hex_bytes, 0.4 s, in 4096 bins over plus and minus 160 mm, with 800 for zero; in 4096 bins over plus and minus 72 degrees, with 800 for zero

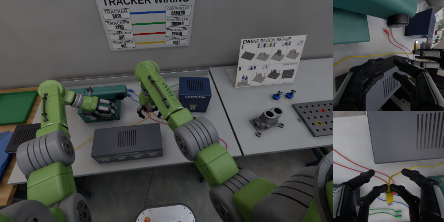R -74 662 449, -2 100 -6, -100 -2 -6, 59, tips 18 -38 146, 18 37 147, -18 8 143, -18 -8 142. L -258 650 439, 69 71 10, 72 -70 0, 18, tips 18 17 146, 18 -17 147, -18 -18 147, -18 18 147. Base. Head -6 55. Camera 1664, 0 82 57, 100 0 0

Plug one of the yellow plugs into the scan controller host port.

ADC4A78AE80080080087D8008008008008008008008008008008008007FE80B804800800800DA2800800800800800800800800800800800800800800800800800
